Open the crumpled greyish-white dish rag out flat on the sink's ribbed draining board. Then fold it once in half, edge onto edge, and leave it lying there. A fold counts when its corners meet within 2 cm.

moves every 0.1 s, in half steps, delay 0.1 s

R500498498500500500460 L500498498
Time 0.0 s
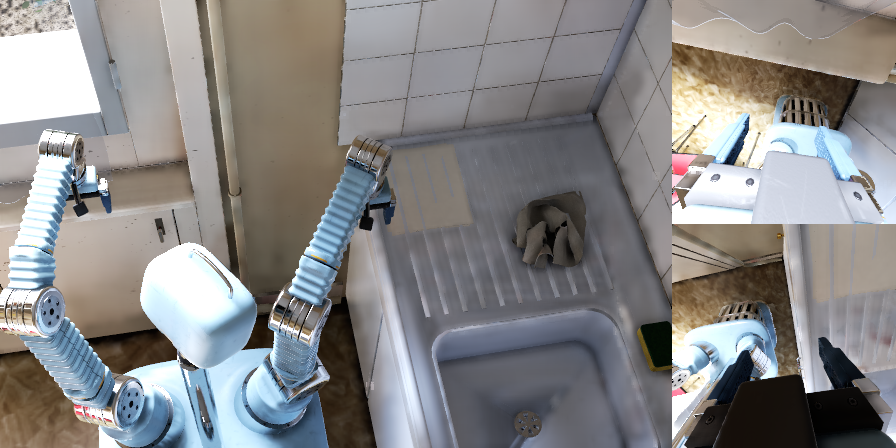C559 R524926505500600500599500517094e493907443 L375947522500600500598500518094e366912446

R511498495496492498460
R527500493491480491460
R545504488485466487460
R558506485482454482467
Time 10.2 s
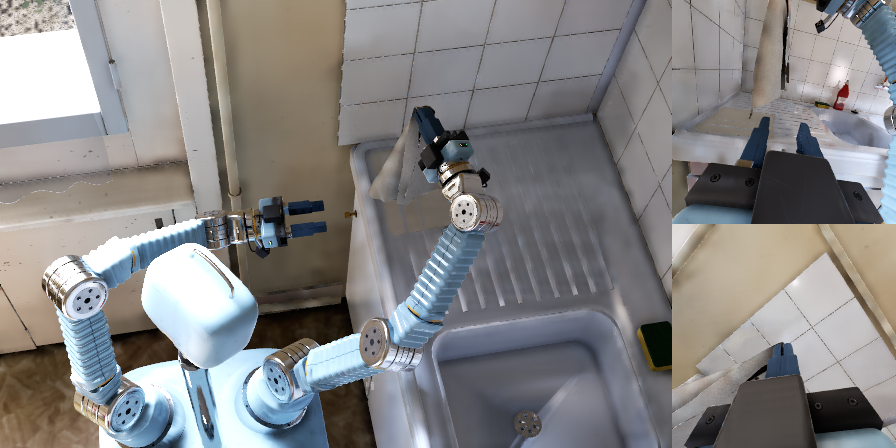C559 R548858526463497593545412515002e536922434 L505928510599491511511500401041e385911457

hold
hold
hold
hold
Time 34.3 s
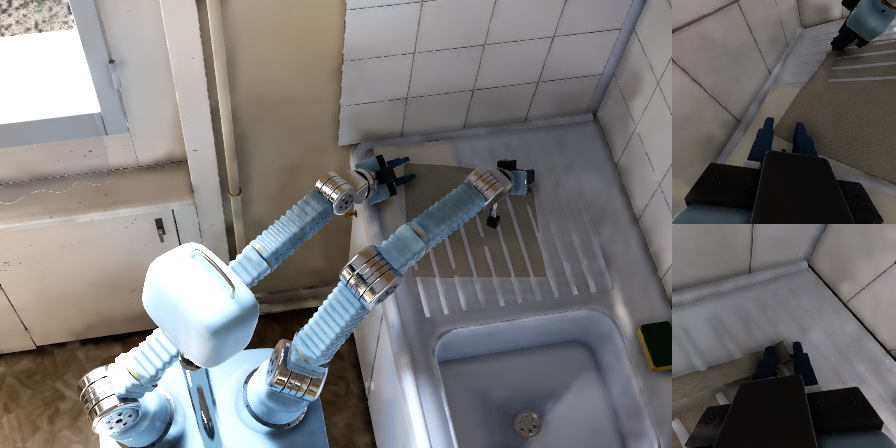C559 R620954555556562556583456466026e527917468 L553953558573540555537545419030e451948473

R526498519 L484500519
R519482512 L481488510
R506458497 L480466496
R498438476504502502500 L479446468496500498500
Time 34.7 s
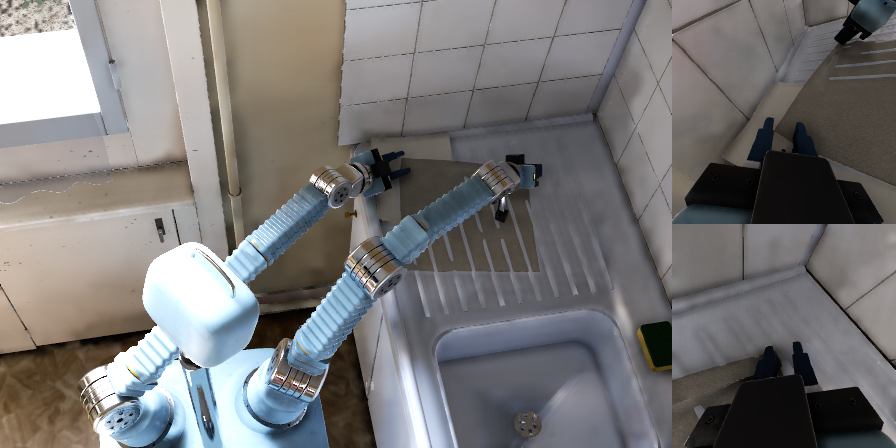C559 R625953558556562556583456466026e529920475 L550952561573540555537545419030e450949476

R496436453507504511500 L484440438490502495500
R498450438512506519500 L490446411485502491500e480428432
R501464428515508528500 L498458393479502488500e479430422
R500478418517510530500 L505468382473502487500
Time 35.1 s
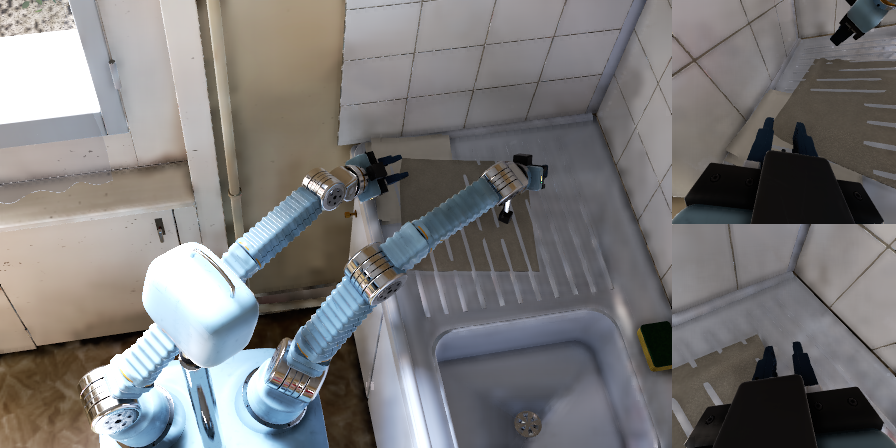C559 R625942547551564558586468460026e529919469 L548941546576541551538536415030e444934464

R499492407513508531500 L509480382469502489500
R493508401509508531500 L511494389467502493500
R490520397505506531500 L512504397464502495500
R487526406502504526500 L512510413466502497500
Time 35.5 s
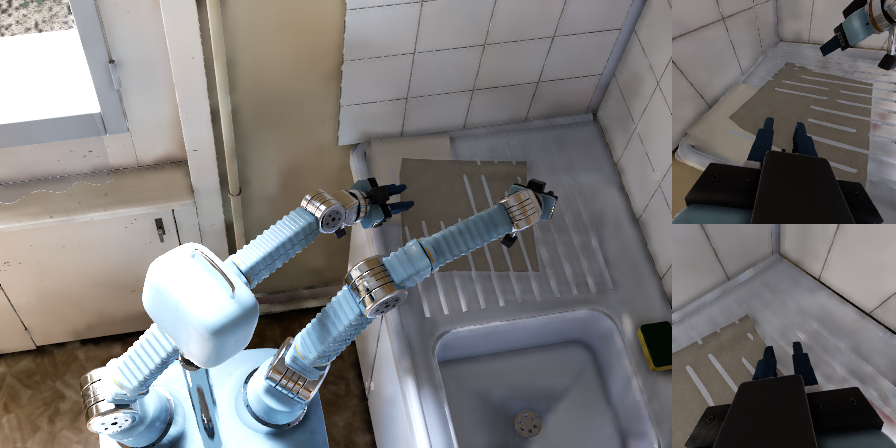C559 R624943529540569560588489454026e528917461 L550940525579546541539514409030e441926452

R487524420500502522500 L511510429472502499500
R489514447501502514500 L507508452482502500500
R494506473
R497498492500500502500 L499498492496500500500
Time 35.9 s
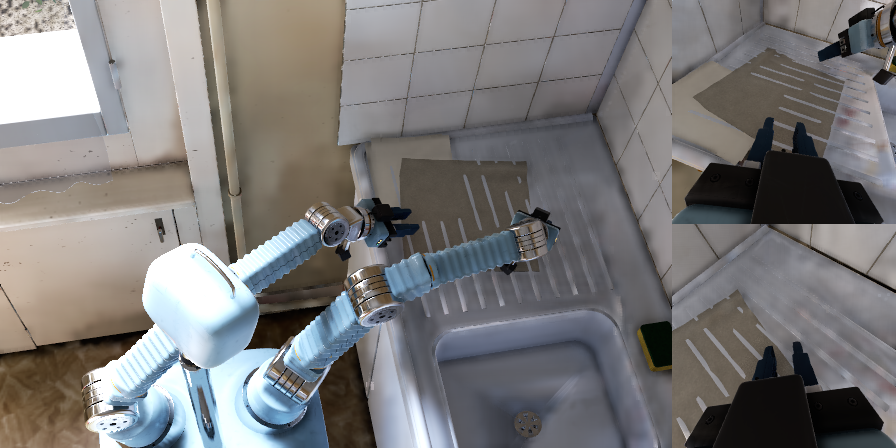C559 R623947518533572560588499453026e528916458 L552942514580550533538501407030e440925449

hold
hold
R484510496500502502500 L498496500
R470524495
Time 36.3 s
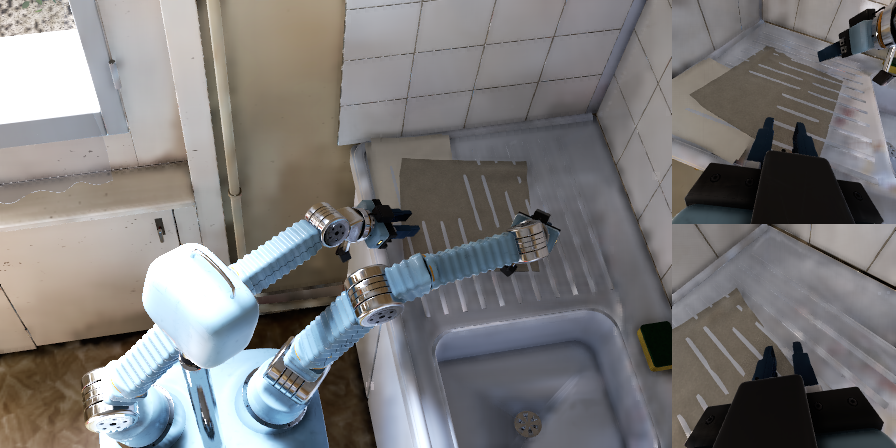C559 R623947517533573560588499453026e528916458 L552942514580551533538500408030e440925449

R462534494500502502500
R468534495500502500500
R478532498500504500500
R490526499
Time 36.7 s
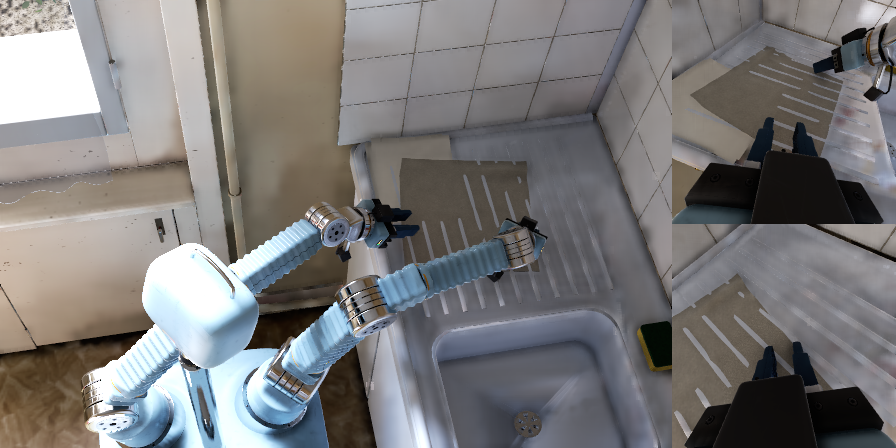C559 R616955517534573559587500451026e523913450 L552942514580551533538500408030e440925449

R496514498
hold
R498504498
hold
hold
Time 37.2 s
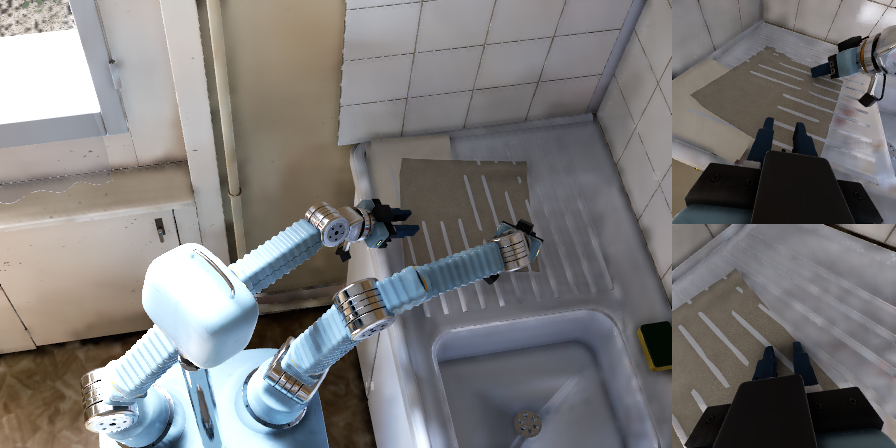C559 R616957517534573560587500450026e523913449 L552942514580551533538500408030e441925449

R507502495
R515502489
R526502482
R532502479
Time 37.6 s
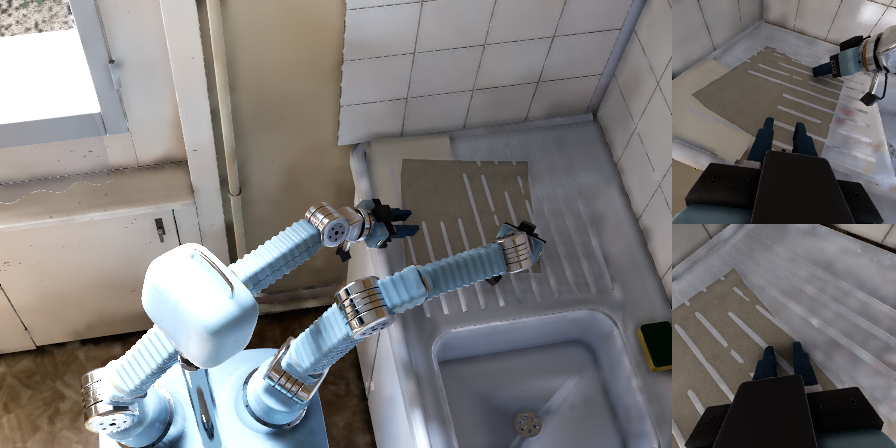C559 R618957516534573559587500450026e523913450 L552942514580551533538500408030e441925449

R536502477
R538502476
R536502477
R532502479
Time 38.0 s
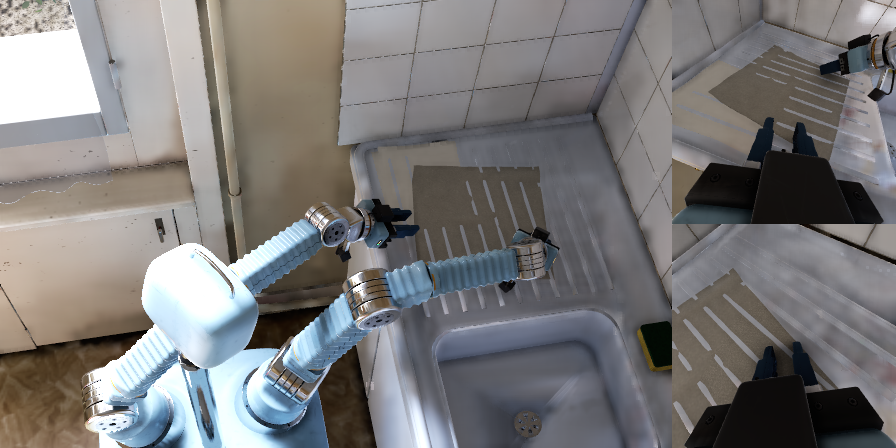C559 R625957511534573559587500450026e527915455 L552942514580551533538500408030e441925449

R524500484
R515496489
R507484495
R502468498
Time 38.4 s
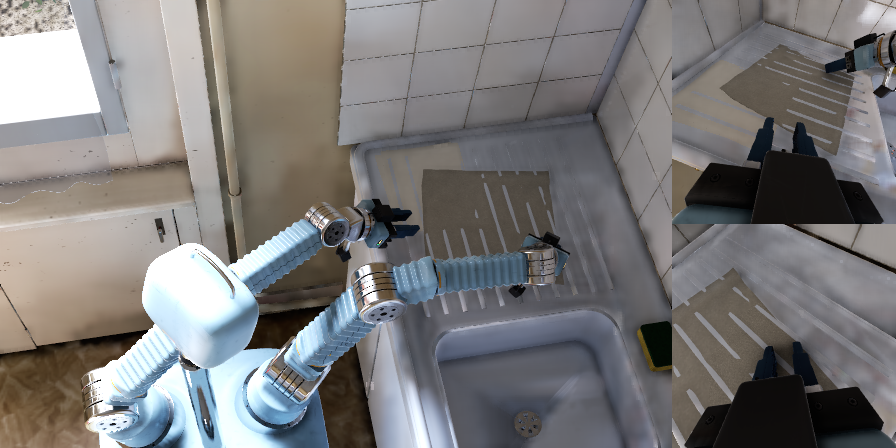C559 R629957509534573559587500450026e530917460 L552942514580551533538500408030e440925449

R498448498
R498442498
R496458498
hold
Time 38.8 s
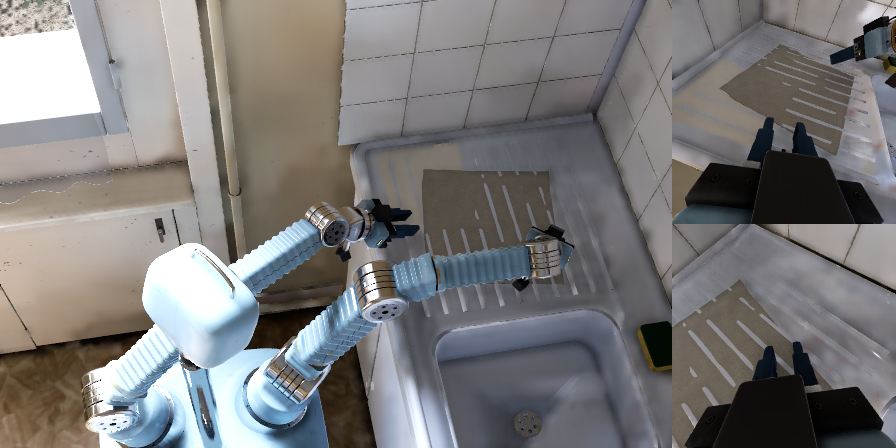C559 R629948509534573559587500450026e531918461 L552942514580551533538500408030e440925449

R498496500500500500500
hold
hold
R496494498
R492490497
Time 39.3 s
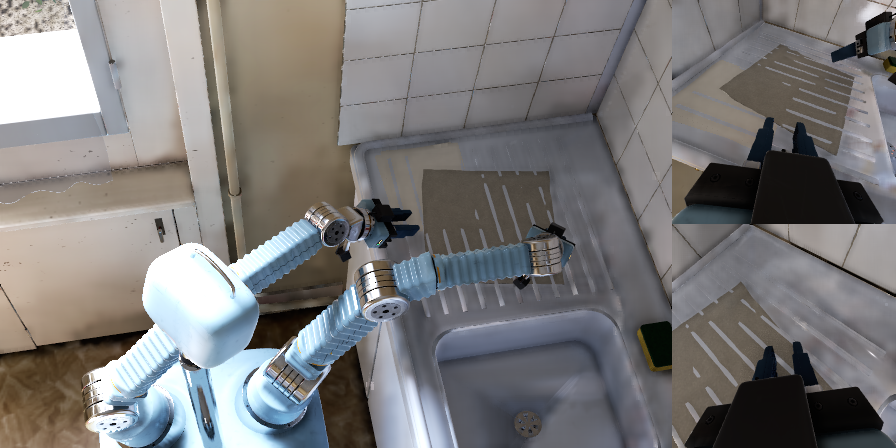C559 R629947509534573559587500450026e531918461 L552942514580551533538500408030e440925449

R488484497498502500500
R482478494496504498500
R477470488496504498500
R474466481498504498500
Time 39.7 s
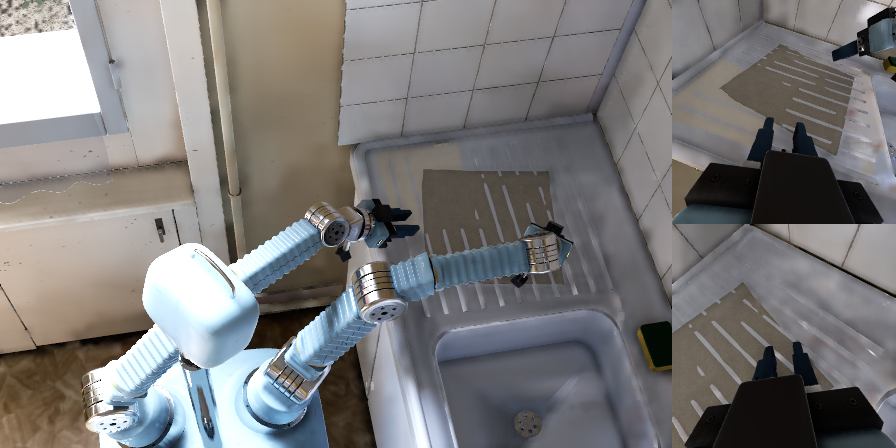C559 R627944508535574557586498449026e529916458 L552942514580551533538500408030e440925449

R474466475498506498500e480488456
R479470470498508496500e483490444
R485478464500508498500e492496435
R496488461500510498500e502502434
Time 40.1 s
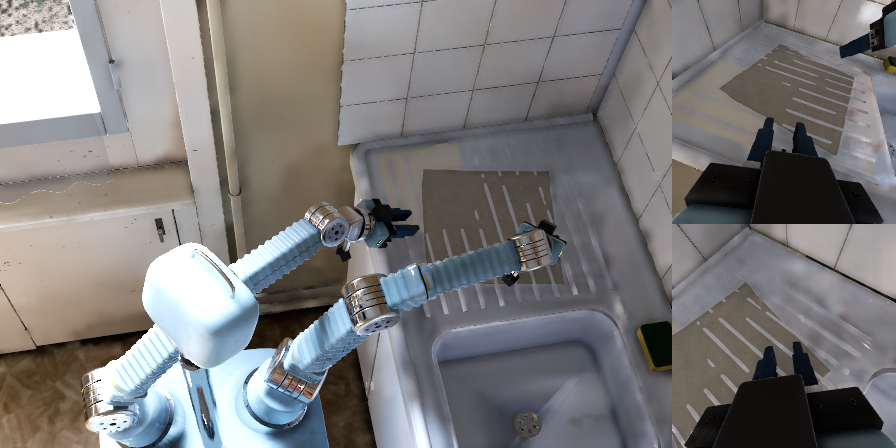C559 R623939505539574555584496446026e526914451 L552942514580551533538500408030e440925449

R503500464502508500500e512510433
R511514469502508500500e522520436
R516526475502506502500e532526443
R520532484504506502500e537530449
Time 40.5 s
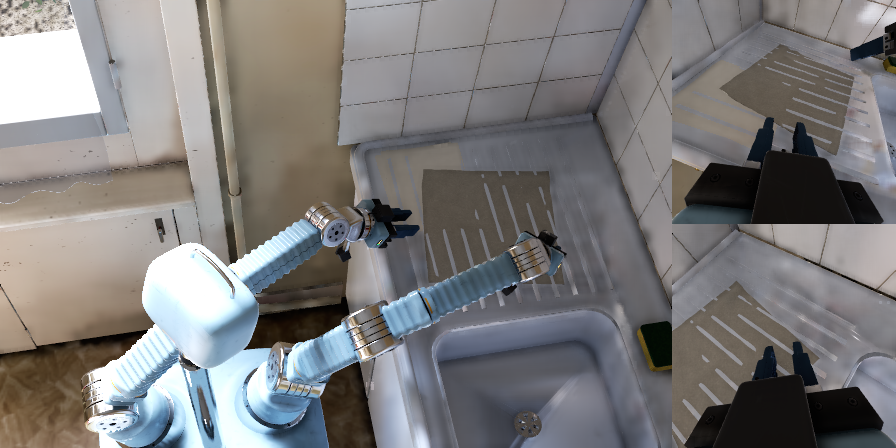C559 R625940497542573553580497440026e529918434 L552942514580551533538500408030e440925449

R521534492504504502500e538530459
R518534498e535530469
R514530503502500502500e530524481
R508520503e523518488
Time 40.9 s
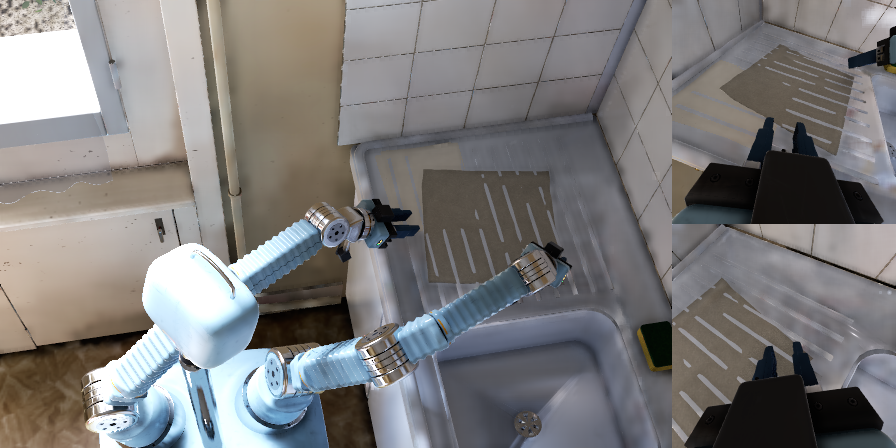C559 R628947496542573554579499439026e534922428 L552942514580551533538500408030e440925449

R504510502e513510493
Re506504499
hold
hold
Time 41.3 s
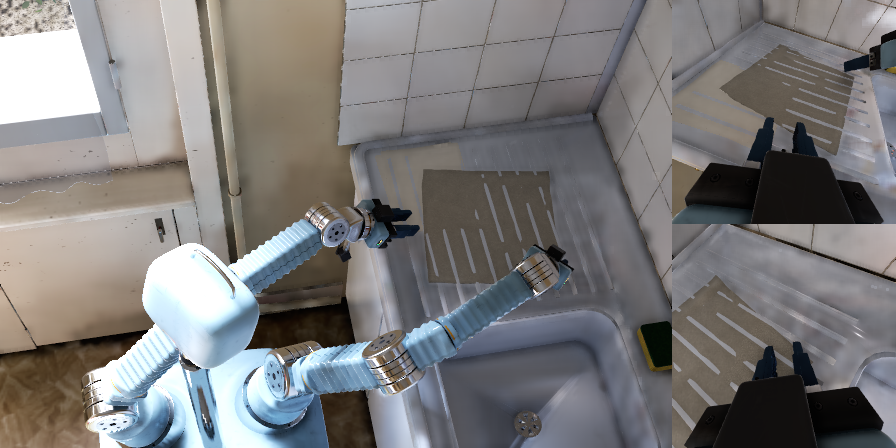C559 R630950497542573554579500439026e537924427 L552942514580551533538500408030e440925449

hold
hold
R496494500
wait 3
R498500500500502500514 L516502479500504504510
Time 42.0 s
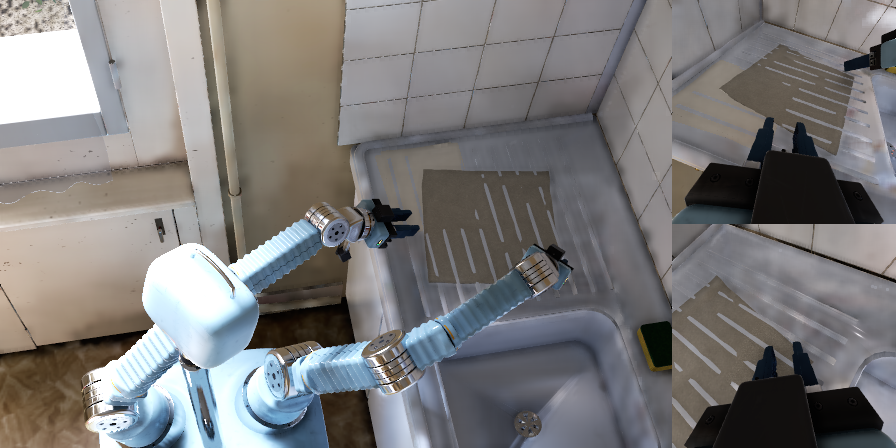C559 R630950497542573554579500439026e537924427 L552942514580551533538500408030e440925449

R496502500 L534508461499508506500
R496504500 L547514446499512508500
R498504500 L547514444497512508500
R498506500 L548516442497512510500
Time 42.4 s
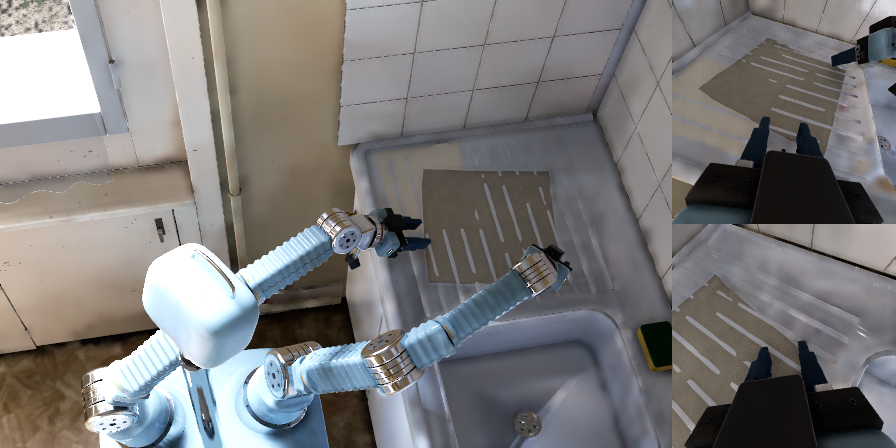C559 R630951497542573554579500438040e536924427 L560944506579555527532501405040e447930449

R498510498 L546520442497512512500
R496514498 L539520447497512510500
R498516498 L532518457497510508500
R498518500 L523514470
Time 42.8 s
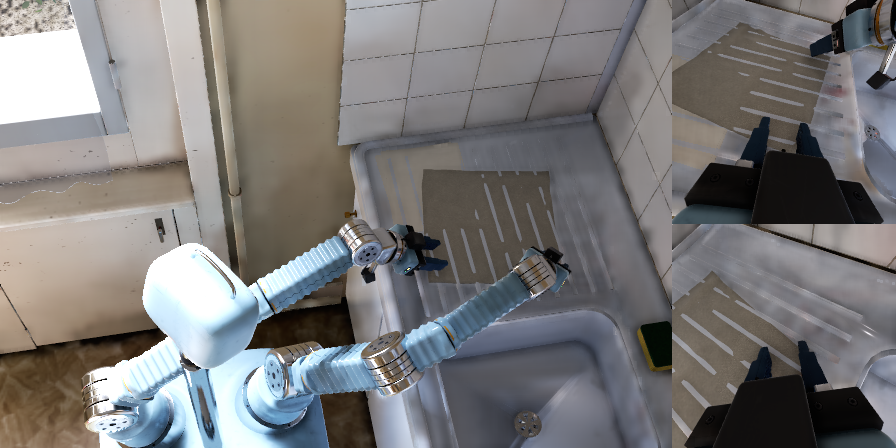C559 R629954497542573554579500438040e536924426 L568948496577561520525501403040e455939451

R498520500 L512510483
L503502492
R496502498
hold
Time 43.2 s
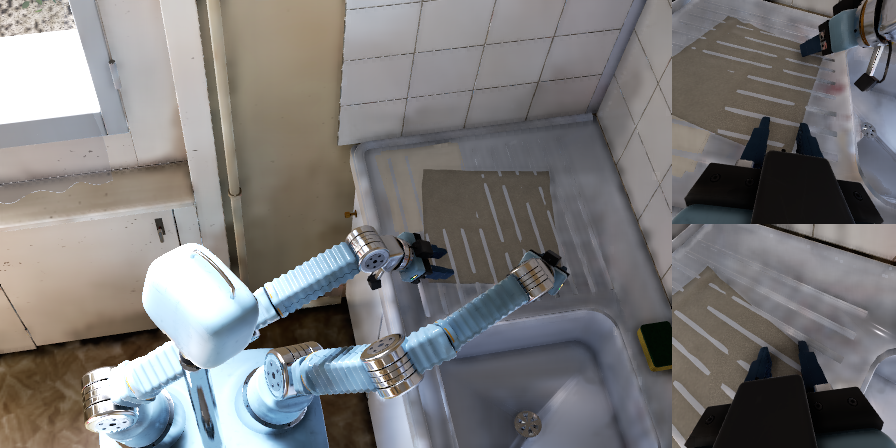C559 R629957497542573554579500438040e536924425 L570950494576562519524501403040e456941451

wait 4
L498498500
hold
hold
R498502498498500502490 L496498500
R498502498498500502490
R498502500500500500490
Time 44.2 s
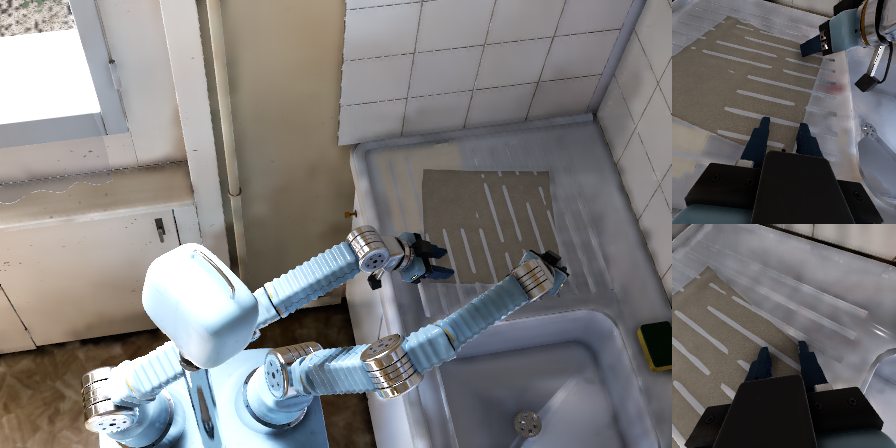C559 R630957497542573554579500438034e536924425 L570950494576562519524501403040e457941452

R498502500500500500490
R498502500500500502490
R498502500498500502490 L498498500
R496502502498500502493
